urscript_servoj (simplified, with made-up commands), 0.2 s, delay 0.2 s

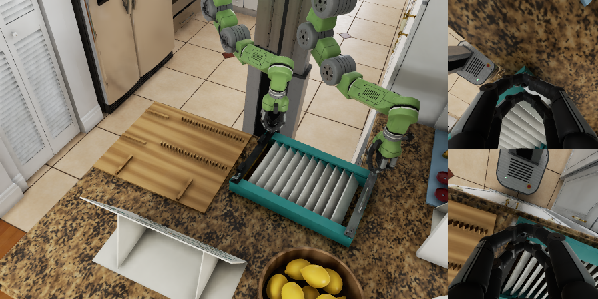R joints -54 -26 83 48 50 -134 -7, 313 120 89, 0 0 -100, -34 94 0, 0, tips 18 -4 145, 18 5 146, -18 5 146, -18 -4 146. L joints 50 -19 79 46 131 134 -59, 347 516 90, 1 0 -100, 76 65 1, 0, tips 19 3 146, 18 -6 146, -18 -4 146, -18 5 146. Torso joints 844. Base. Camera 1360 385 1053, -64 -28 -72, -43 90 3
right: servoj([-0.9340, -0.4473, 1.4516, 0.8378, 0.8678, -2.3328, -0.1239])
right: rq_move(255)
right: set_thumb([0.018, -0.004, 0.145])
right: set_index([0.018, 0.005, 0.146])
right: set_middle([-0.018, 0.005, 0.146])
right: set_ring([-0.018, -0.004, 0.146])
left: servoj([0.8772, -0.3281, 1.3730, 0.8075, 2.2805, 2.3388, -1.0321])
left: rq_move(255)
left: set_thumb([0.019, 0.003, 0.146])
left: set_index([0.018, -0.006, 0.146])
left: set_middle([-0.018, -0.004, 0.146])
left: set_ring([-0.018, 0.005, 0.146])
set_torso([0.844])
set_base([0.000, 0.000, 0.0000])

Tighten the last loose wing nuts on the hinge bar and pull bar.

right: servoj([-0.9357, -0.3936, 1.3349, 0.9672, 0.9610, -2.4657, -0.9925])
right: set_thumb([0.018, 0.026, 0.123])
right: set_index([0.018, -0.039, 0.109])
right: set_middle([-0.018, -0.039, 0.108])
right: set_ring([-0.018, 0.039, 0.109])
left: servoj([0.8745, -0.2625, 1.2209, 0.9677, 2.1665, 2.4893, -0.1733])
left: set_thumb([0.019, -0.028, 0.122])
left: set_index([0.018, 0.037, 0.110])
left: set_middle([-0.018, 0.038, 0.109])
left: set_ring([-0.018, -0.039, 0.108])
